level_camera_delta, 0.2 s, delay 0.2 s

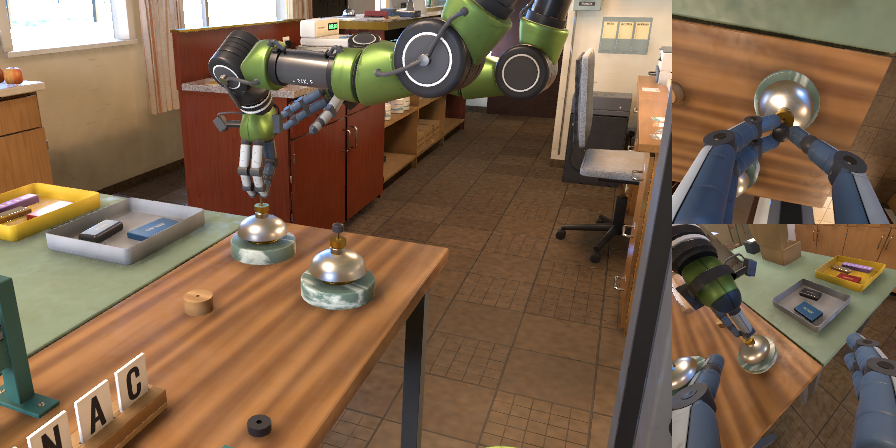R -71 251 1253, -73 54 -41, -45 7 89, 126, tips 0 -75 146, 12 74 147, -12 74 147. L -134 339 1105, 0 100 -7, 34 7 94, 7, tips 0 12 145, 12 -13 147, -12 -11 146. Camera 465, 0 35 94, 100 0 0

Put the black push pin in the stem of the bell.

R500500500500500500500 L500508501500500500493t500491496i500510496m500507497
